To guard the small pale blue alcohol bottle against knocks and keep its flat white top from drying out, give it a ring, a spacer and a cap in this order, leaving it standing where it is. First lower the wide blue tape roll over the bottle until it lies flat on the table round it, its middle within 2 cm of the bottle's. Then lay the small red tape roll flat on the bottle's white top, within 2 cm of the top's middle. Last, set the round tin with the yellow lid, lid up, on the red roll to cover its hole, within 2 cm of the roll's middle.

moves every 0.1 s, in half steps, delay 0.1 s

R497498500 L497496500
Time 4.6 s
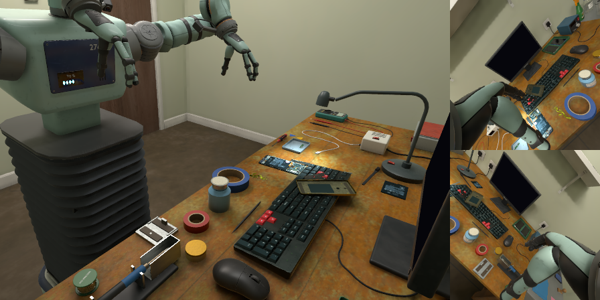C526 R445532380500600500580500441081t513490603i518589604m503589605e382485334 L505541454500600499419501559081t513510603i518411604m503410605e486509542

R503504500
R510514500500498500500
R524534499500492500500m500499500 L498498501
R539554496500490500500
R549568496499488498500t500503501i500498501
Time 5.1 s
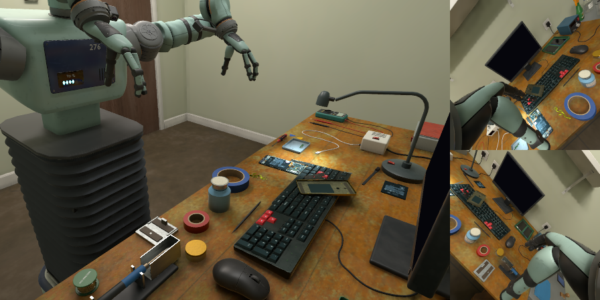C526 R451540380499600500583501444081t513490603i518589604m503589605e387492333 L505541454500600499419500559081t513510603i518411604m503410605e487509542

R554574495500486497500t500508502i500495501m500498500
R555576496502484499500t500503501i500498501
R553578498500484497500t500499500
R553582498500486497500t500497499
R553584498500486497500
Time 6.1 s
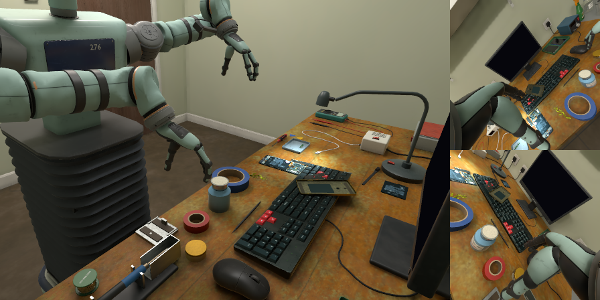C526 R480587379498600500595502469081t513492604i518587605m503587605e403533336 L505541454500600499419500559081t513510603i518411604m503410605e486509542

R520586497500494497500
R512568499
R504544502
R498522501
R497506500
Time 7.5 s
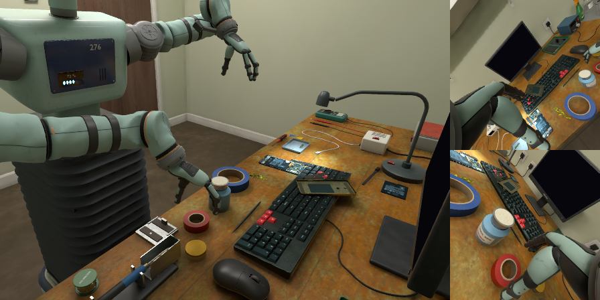C526 R483603379499600501596501472081t513492604i518587605m503587605e403544339 L505541454500600499419500559081t513510603i518411604m503410605e486509542

R499508498
R500520497
R500532497
R499540498
R497532500
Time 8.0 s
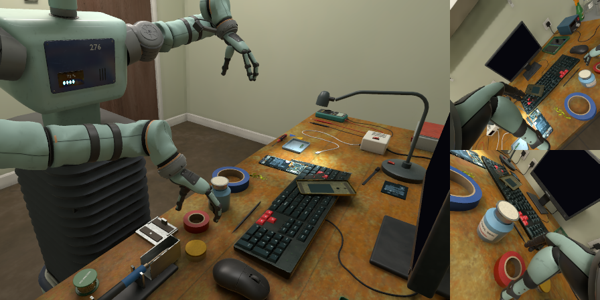C526 R484610378499600501596501472081t513492604i518587605m503587605e403548341 L505541454500600499419500559081t513510603i518411604m503410605e486509542

R497520500t500506501i500497500m500497500
R497510500t500511501i500492500m500492500
Rt500514500i500488500m500488500
R497498500t500511500i500489500m500488500
Rt500510500i500488500m500488500
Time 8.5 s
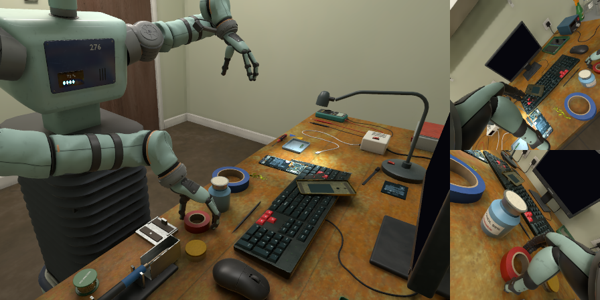C526 R484614378499600501596501472059t513504605i518576605m503576605e403550341 L505541454500600499419500559081t513510603i518411604m503410605e486509542

Rt500501500i500500501m500488500
Rt500505500i500499500m500501500
Rt500513500i500497500m500501500 L497498500t500498501i500502501m500502500
Rt500519499i500492499m500500499 L498506491501502502500t500494501i500504501
Ri500491500m500496499 L499518478504506502500t500498501i500502501
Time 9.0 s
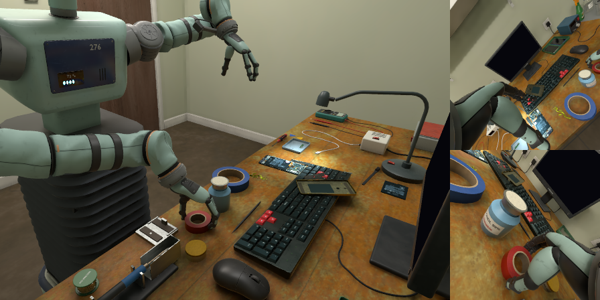C526 R484614378499600501596501472056t513506605i518575605m503575605e403550341 L505541454500600500419500559081t513508604i518413605m503412605e488510541

Ri500489500m500494499 L500538460506512505500t500495500i500506500m500505500
L502554443509516508500t500494500i500508500m500508500
R497488500 L504564435512518509500t500489500i500511500m500512500
R497474500i499490500 L504570432512520509500t500493500i500505500m500512500
R498454501 L504574429512522509500t500490500i500508500m500512500
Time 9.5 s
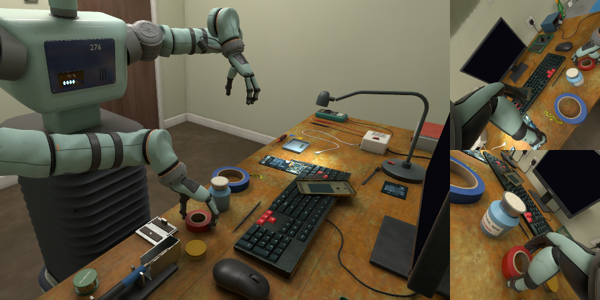C526 R484612378499600501596501472055t513507605i518575605m503574605e403549341 L507557439492599510430487570061t513498604i518424605m503424605e500527523

R497436502 L506578431512522509500t500488500i500507500m500512500
R491420494e500450483 L506580438509520508500t500487500i500512500m500511500
R482412486e491440474 L505584446509520508500t500495500i500507500m500505500e499572436
R460418477 L504586452512520509500t500497500i500505500m500504500e492568436
R440434467 L504588455510520507500m500501500
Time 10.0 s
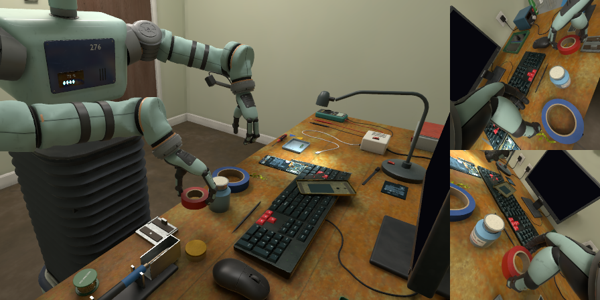C526 R479591375500600500596500472055t513507605i518575605m503574605e399536334 L509581422485596524447472580038t513486605i518435605m504436605e502546503

R434454462 L501588464506514505500t500489498i500508499m500505499
R438476464 L499582478502508503500t500499500i500502500m500501500
R455486474 L498560491t500494499i500505499m500502499
R472494483 L499536498t500503501i500498501m500499501
R487496492 L498518501i500498500m500499500
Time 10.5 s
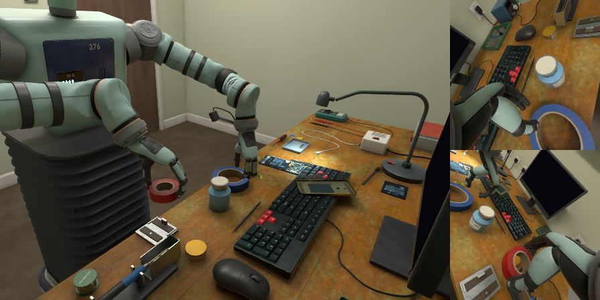C526 R466585367500600501596500472055t513507605i518575605m503574605e385530327 L510600417484595528454468583028t513481604i518440605m504439605e498556497

L498504501
Li500499500
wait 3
L498494501
R498498501
L497494502
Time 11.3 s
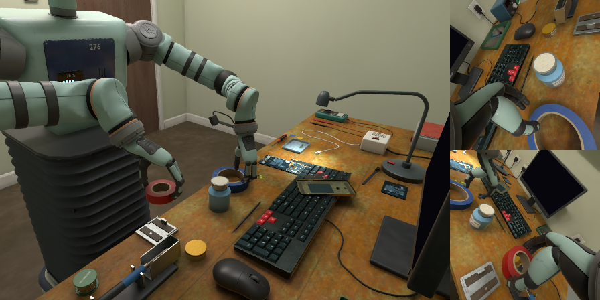C526 R466585367499600501596501472055t513507605i518575605m503574605e385530327 L510600417484595528454468583033t513483605i518438605m504438605e498557497

hold
hold
hold
L500508503
L500520503
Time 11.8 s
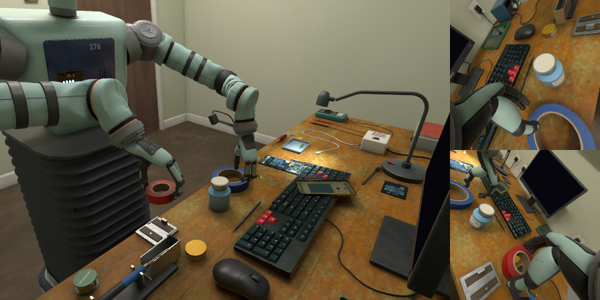C526 R466585367499600501596501472055t513507605i518575605m503574605e385530327 L510601417484595528454468583033t513483605i518438605m504438605e498557497

L498532501
L497540502
L497532502
L498520501t500496500i500503500m500502500
L497508500t500491500i500509500m500508500
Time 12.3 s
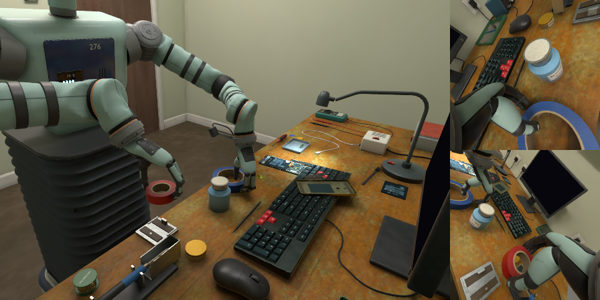C526 R466585367499600501596501472055t513507605i518575605m503574605e385530327 L510610417484595528454468583032t513483605i518438605m504438605e495561497

L497502500t500487500i500513500m500511500
Lt500489500i500512500m500511500
Lt500498499i500501499m500499500
Lt500495497i500502498m500497499
Lt501489496i500505497m500498499
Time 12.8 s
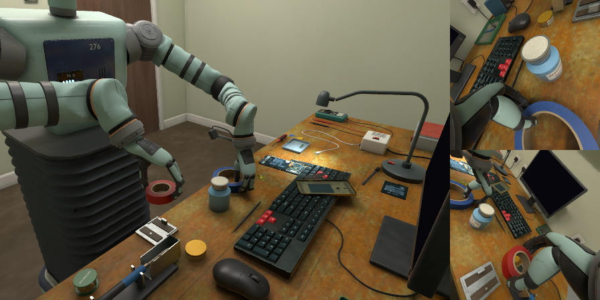C526 R466585366499600501596501472055t513507605i518575605m503574605e385530327 L509611417484595528454468583016t513475605i518446605m504446605e495562497

Lm500501499
Lt501490497i499509497m500503499
L498494501m500504499
L498486501
L497474500t502490497
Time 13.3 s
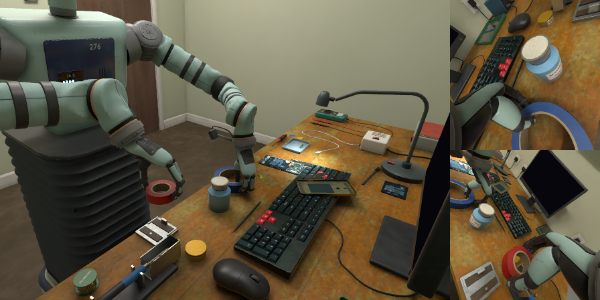C526 R466585367499600501596501472055t513507605i518575605m503574605e385530327 L509610417484595528454468583013t512473604i517447605m503447604e495561497

L496454501
L496434501
L494418492500506500500
L490410477500514500500
L484422452503518500500
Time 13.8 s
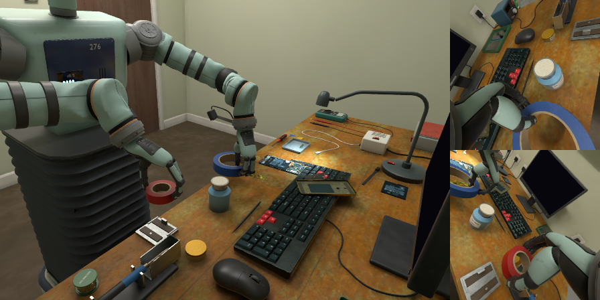C526 R466585367499600501596501472055t513507605i518575605m503574605e385530327 L508592415486595528458469585013t513473604i517447605m503447604e500552495

L475446426501518502500e503482418
R498498501 L470470413500518500500
L466488411500518500500
L468496417500516500500
L472498429499514498500
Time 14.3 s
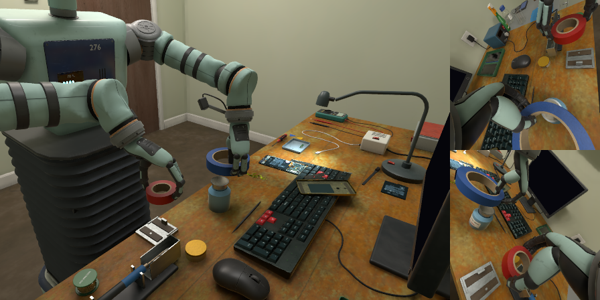C526 R466585366499600501596501472055t513507605i518575605m503574605e385530327 L501585392490594531474467591013t513473604i517447605m503447604e498549471

Rt502515499i500489500 L481498452
L488500471
hold
L497498500
hold
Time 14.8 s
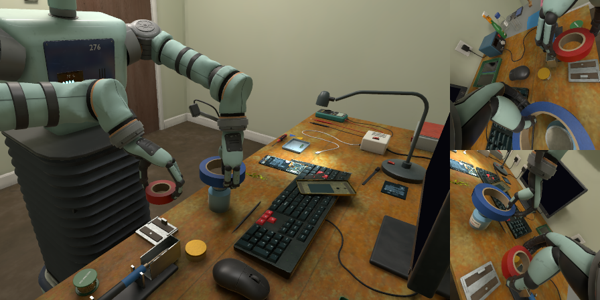C526 R466585367499600501596501472055t514507605i518575605m503574605e385530327 L499585384492595531477468592013t513473604i517447605m503447604e495548464

hold
L495508506
L492522509
L493540508
L495554506
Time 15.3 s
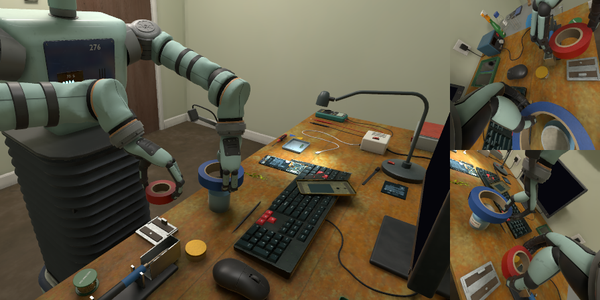C526 R466585367499600501596501472055t514507605i518575605m503574605e385530327 L498591385492595531477468592013t513473604i517447605m503447604e494552465

L497560502
L497562502
Rt500515499 L497554502
L498542501
L500530503
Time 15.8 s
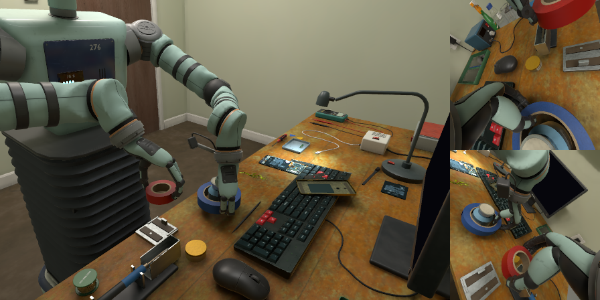C526 R466585367499600501596501472055t513507605i518575605m503574605e385530327 L497607385492595531477468592013t513473604i517447605m503447604e490559466

L500518503
hold
L500500503t500492498i500506499
L500498500t500497500i500502500m500501500
L502496499t500501500i500499500m500499500
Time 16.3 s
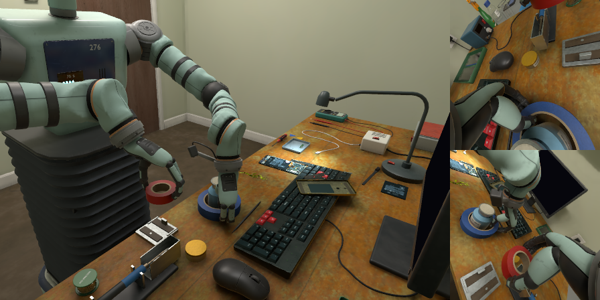C526 R466585367499600501596501472055t513507605i518575605m503574605e385530327 L497611385492595531477468592014t513474604i517447605m503447604e490561465

hold
L498496501
hold
hold
L498482501
L498466501
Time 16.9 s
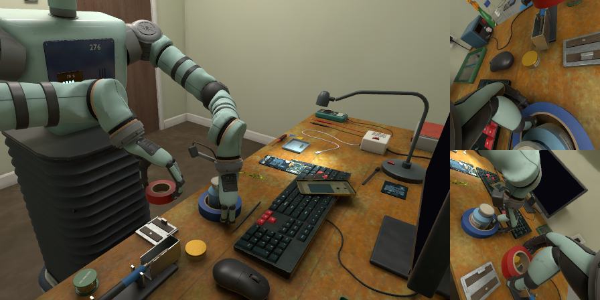C526 R466585367499600501596501472055t513507605i518575605m503574605e385530327 L498609385492595531477468592017t513475604i517445605m503446604e490560465

L500442503
R500496503 L502420509
R504496509 L512412523t500502500
R513498518 L523412538500502500500t500504500i500497500m500497500
R528502531 L533426558496502501500m500497501
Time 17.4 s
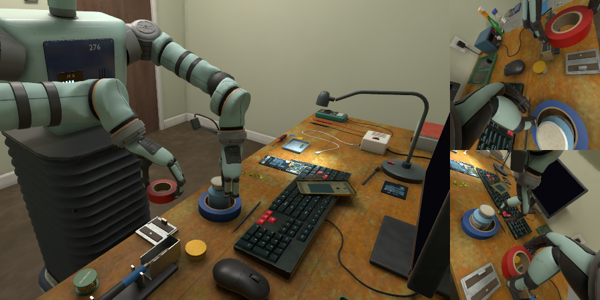C526 R467585368499600501596501472055t513507605i518575605m503574605e387531328 L500589389493595530477469592017t513476604i517445605m503445604e496551469

R541504544 L542440573492500499500t500504501i500496501m500496501
R554504555 L550450583489500498500t500506501i500495501m500495501e521492582
R560502560 L552456586490500500500t500504500i500497500m500497500
R553502558 L554460585492500499500t500507500i500493500m500493500
R544500549 L552462583490500497500t500501500i500499500m500499500
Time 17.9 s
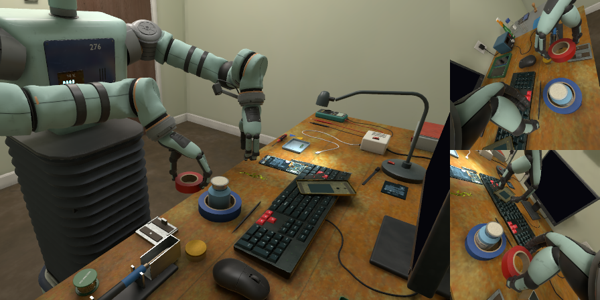C526 R482587382499600501596501472055t513507605i518575605m503574605e405534338 L514576411495598521477479595030t513482605i517439605m503439605e502547493

R531498534 L550460583490500497500t500505500i500495500m500495500
R518498521t499515499 L547458582490500497500t500502500i500499500m500499500
R507498510 L545460576490500497500t500507500i500493500m500493500e492490566
L540466567492500499500t500507500i500493500m500493500
L530474550494498499500m500494500
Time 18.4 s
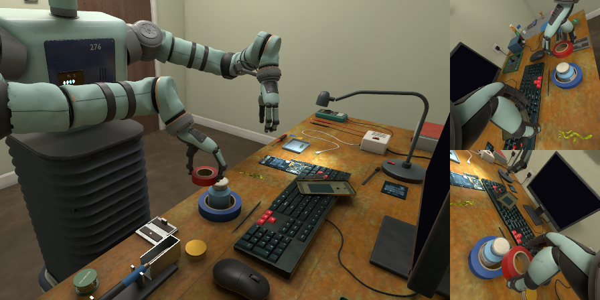C526 R487588388499600501596501472055t512507605i518574605m503574605e411535343 L527567432497599510476489597044t512489605i517432606m503432605e500543514

L520480530497498500500
L508490514
Rt502515499 L500496503
hold
hold
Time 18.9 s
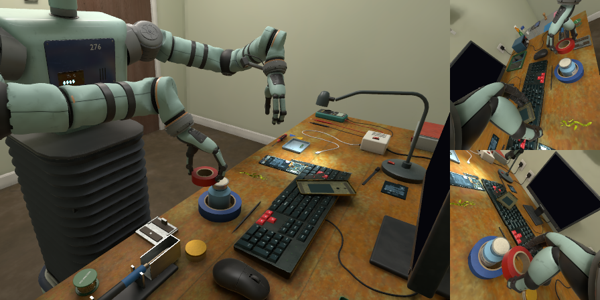C526 R487588388499600501596501472055t512507605i518574605m503574605e410535343 L530565436497600509475491596050t512492605i517429605m503429605e500542517

hold
hold
L496496498
R496496498 L495496496
hold
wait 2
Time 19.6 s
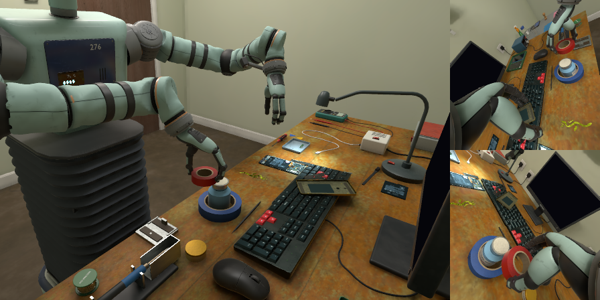C526 R487587388499600501596501472055t512506605i518574605m503574605e410535342 L530564436497600509476490596050t512492605i517429605m503429605e500542517

R503496508
R512498516
R526502528
R536508535
R531514532
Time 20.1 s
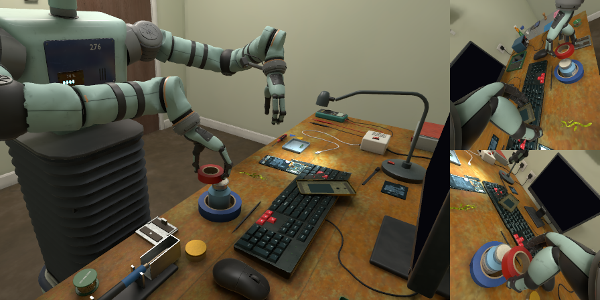C526 R493589393499600501596501472055t512506605i518574605m503574605e416537348 L530564436497600509476490596050t512492605i517429605m503429605e500542517

R520520523
R507518510
R500512503
hold
R497500500t501511499i499492500m500496500
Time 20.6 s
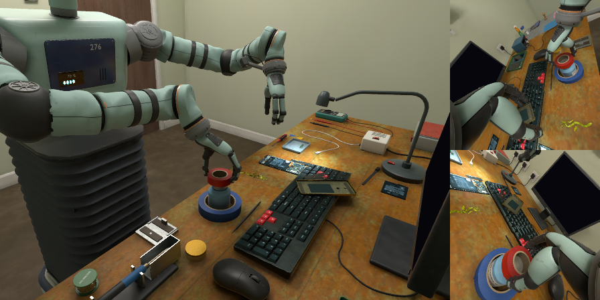C526 R496593396499600501596501472055t512506605i518574605m503574605e418540352 L530564436497600509476490596050t512492605i517429605m503429605e500542517

R497498500t500504500i500497500m500499500
Rt500499500i500501500m500501500
Rt500499500i500502500m500502500
Rt500498500i500502500m500502500
Rt500498500i500502500m500503500
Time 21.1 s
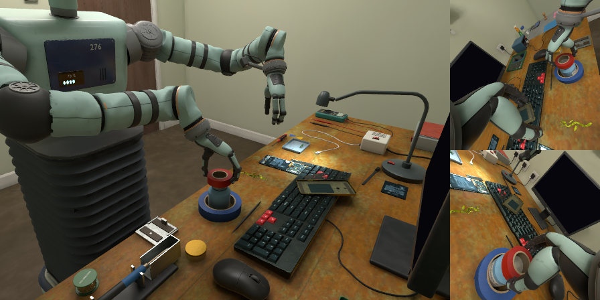C526 R496594396499600501596501472060t512504605i518577605m503576605e418540352 L530564436497600509475490596050t512492605i517429605m503429605e500542517

Rt500494500i500505500m500505500
Rt500490500i500508500m500508500
hold
Ri500503500
hold
hold
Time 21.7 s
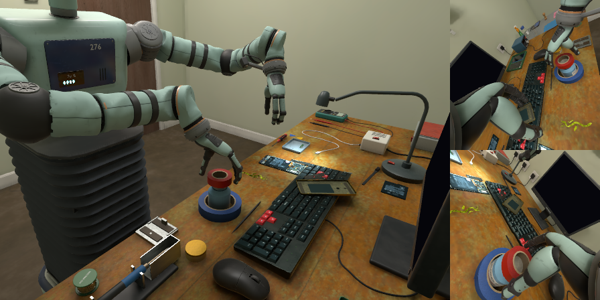C526 R496594396499600501596501472078t512494605i518585605m503584605e418540352 L530564436497600509476490596050t512492605i517429605m503429605e500542517

R497484500
R496470498t500502500i500498500m500498500
R491458482t500504501e494470482
R487452460500498500500t500501500
R481468432500496500500t500504500i500496500m500496500
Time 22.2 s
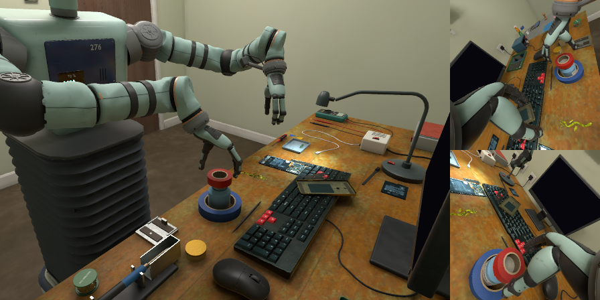C526 R495586392500600500596501472074t512496605i518583605m503583605e416534348 L530565436497600509476490596050t512492605i517429605m503429605e500542517

R476488411500494500500
R471502402500494500500t500502500i500499500m500499500
R469512406500496500500t500503500i500498500m500498500
R471524412500496500500t500500499i500500499m500499500
R474538419500496500500t500502500i500498500m500498500
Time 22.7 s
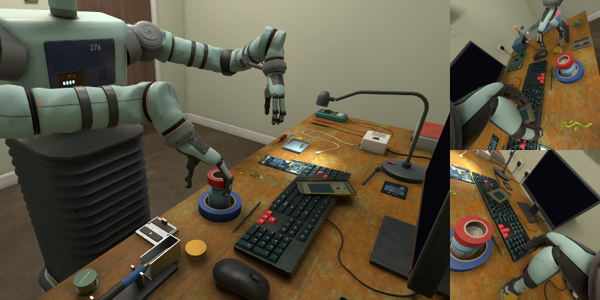C526 R488588367500600501597500477066t513500605i518578605m503579605e400535335 L530564436497600509476490596050t512492605i517429605m503429605e500542517

R480556437500496500500t500499500i500501500m501500500
R486564458500496500500
R492552479t500499500m500501500
R495532494
R497514500
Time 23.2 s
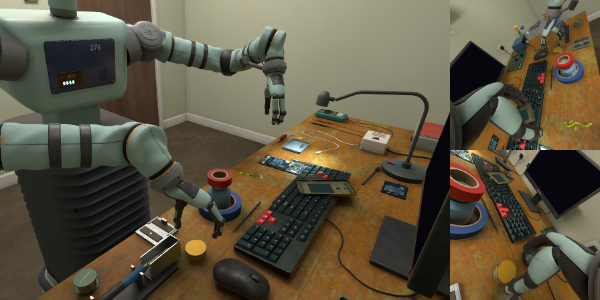C526 R485602356500600501598501480067t512499605i518579605m504579605e394543333 L530564436497600509476490596050t512492605i517429605m503429605e500542517

hold
hold
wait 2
R497508502
R495520504
R495532504
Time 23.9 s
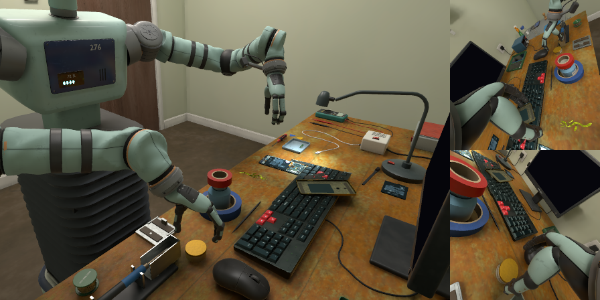C526 R485605356499600501598501480068t512499605i518579605m503579605e394545334 L530564436497600509476490596050t512492605i517429605m503429605e500542517

R497540502
R498534501
R498520501t500502500i500498500m500497500
R496508498t500507500i500492500m500491500
R497502500t500511500i500488500m500488500
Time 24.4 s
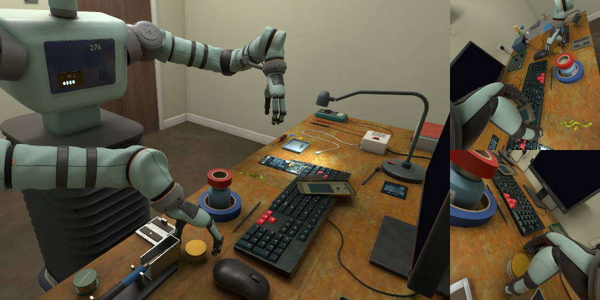C526 R485613357499600501598501480066t513500605i518578605m503578605e394549336 L530564436497600509476490596050t512492605i517429605m503429605e500542517

Rt500510500i500488500m500488500e506494501
Rt500510500i500489500m500488500
Rt500510500i500488500m500488500
Rt500510500i500488500m500488500
Rt500500499i500499500m500499500
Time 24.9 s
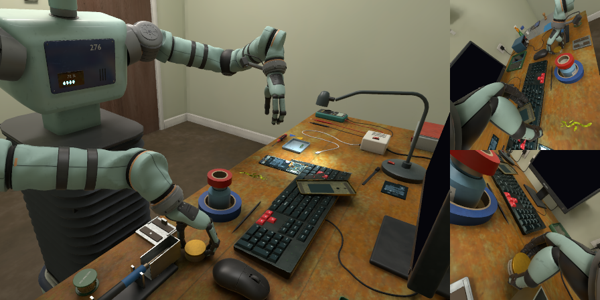C526 R485614357500600501598501480039t513511605i518562606m503563606e395549335 L530564436497600509476490596050t512492605i517429605m503429605e500542517

Rt500505499i500499499m500500499
Rt500511498i500498498m500499498
Rt501513498i500495498m500497498
R497496500t501511499
R497488500t501511499i499492499m501494499
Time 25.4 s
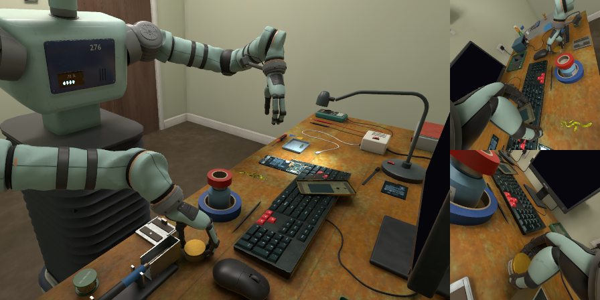C526 R485614357500600501598501480038t513513604i518562605m503563605e394549335 L530564436497600509476490596050t512492605i517429605m503429605e500542517

R497476500t500511499m501493499
R497458502i499493499
R499440506t500508499i500496499m500495499
R504424515m500496499
R508414527t500509499
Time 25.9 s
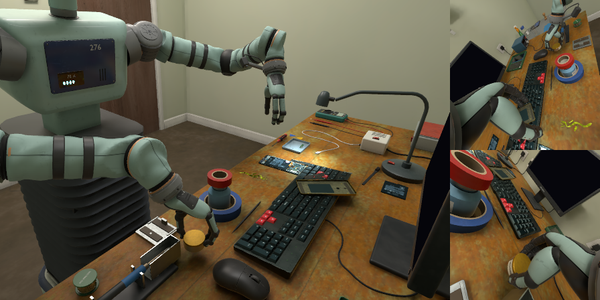C526 R485603357500600501598500480038t513512604i518561605m503562606e395542333 L530564436497600509476490596050t512492605i517429605m503429605e500542517

R512412539t500511499i500495500
R514418549t500512499m500495499
R518438567i499494499
R519460578
R518480577500498500500m501494498
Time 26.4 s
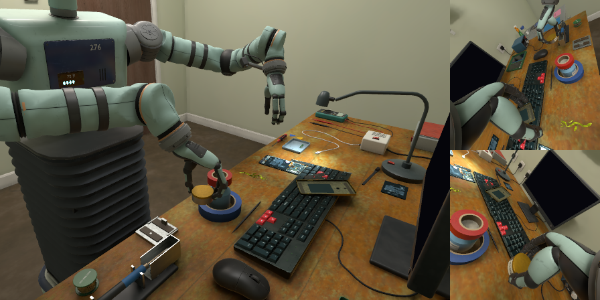C526 R489584372500600501598500480037t513512605i518561605m503563606e405533337 L530564436497600509476490596050t512492605i517429605m503429605e500542517

R516492565e544494532
R511498544
R505498526
R500498513
hold
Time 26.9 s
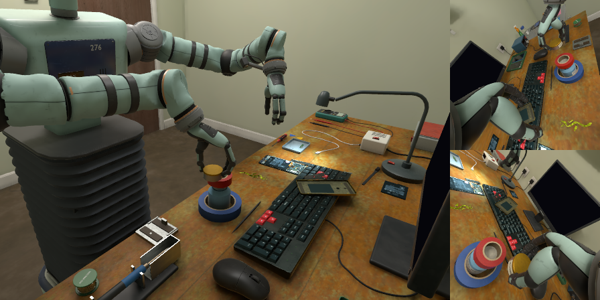C526 R493583385499600500598501480037t513512605i518560605m503562605e412532343 L530565436497600509476490596050t512492605i517429605m503429605e500542517

R497496500
hold
R498496501
R500498510
R502498523
R509502538
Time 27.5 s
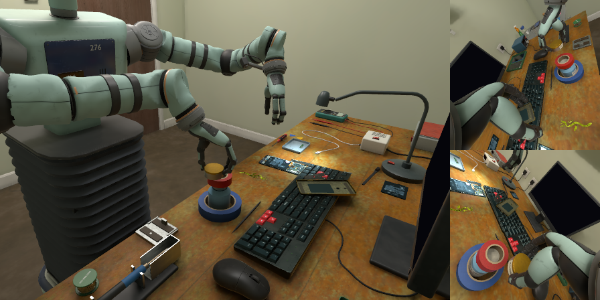C526 R494583388500600501598501480037t513512605i518560605m503562605e413532344 L530564436497600509475490596050t512492605i517429605m503429605e500542517

R514510552
R512518546
R508520531
R501518514
R497514502
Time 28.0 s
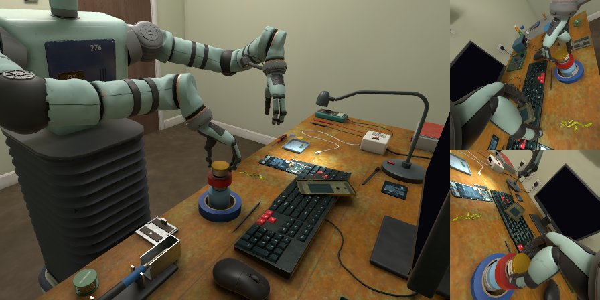C526 R497588398499600500598501480037t513512605i518560605m503562605e419536351 L530565436497600509476490596050t512492605i517429605m503429605e500542517

hold
R497500500t500509499i500496499m500496499
Rt500503500i500499500m500499500
Rt500499500i500501500m500501500
Rt500499500i500501500m500501500
Rt500498500i500502500m500502500
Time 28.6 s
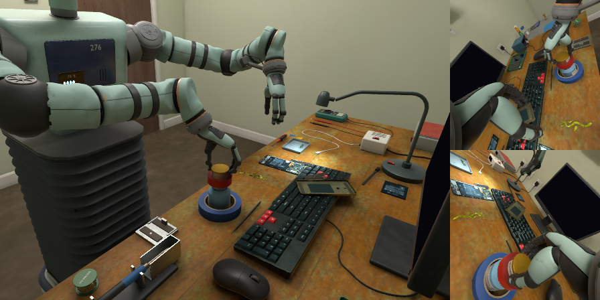C526 R497589398500600500598500480041t513510605i518562605m503564606e419537351 L530565436497600509475490596050t512492605i517429605m503429605e500542517

Rt500498500i500503500m500502500
Rt500495500i500507500m500507500
Rt500490500i500513500m500512500
Rt500492500i500512500
Rt500496500
hold
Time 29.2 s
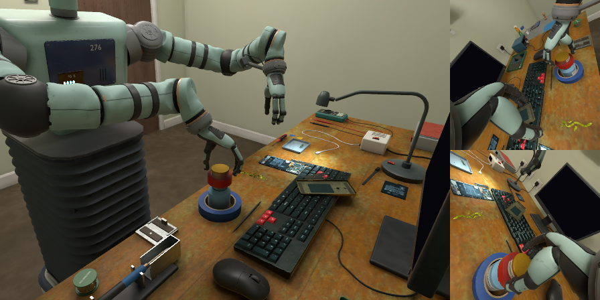C526 R497589398500600500598501480062t513501605i518576605m503576606e419537351 L530564436497600509476490596050t512492605i517429605m503429605e500542517

hold
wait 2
R497482500
R496464498
R492440486
R486422471t500497500i500504500m500504500
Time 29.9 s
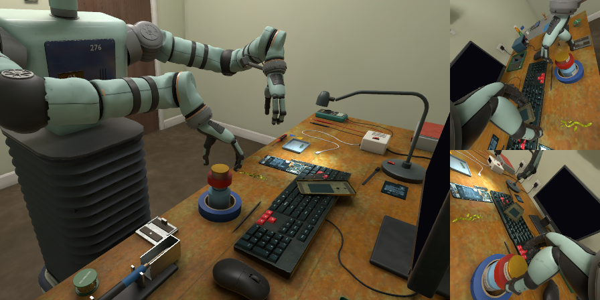C526 R497582396500600500598500480063t513502605i518577605m503577606e418533350 L530565436497600509476490596050t512492605i517429605m503429605e500542517

R472428446t500493500i500507500m500507500
R458438424t500497500i500503500m500503500
R454448415t500494499i500506500m500507500
R457458420t500493498i500507499m500508500
R466470441
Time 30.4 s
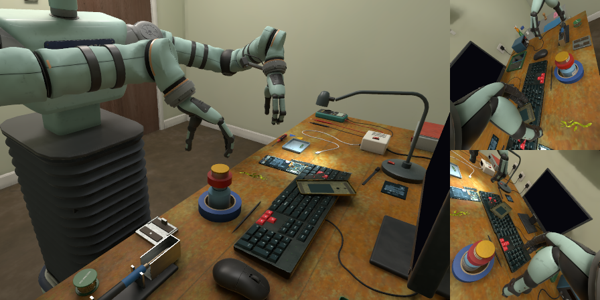C526 R487566377500600501598500481079t512494604i518586605m503585606e404524336 L530564436497600509476490596050t512492605i517429605m503429605e500542517

R475482464
R488490484
R496494495
R497496500
hold
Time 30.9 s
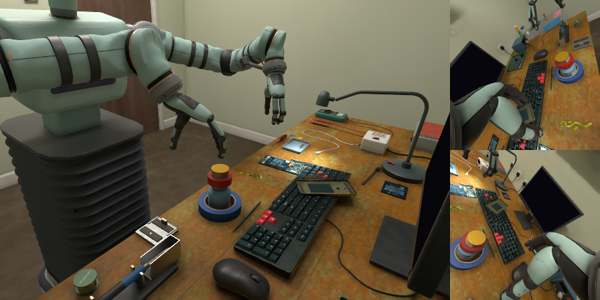C526 R484564372500600501598500480081t512489603i518589604m503589606e400522333 L530565436497600509476490596050t512492605i517429605m503429605e500542517

hold
hold
hold
hold
hold
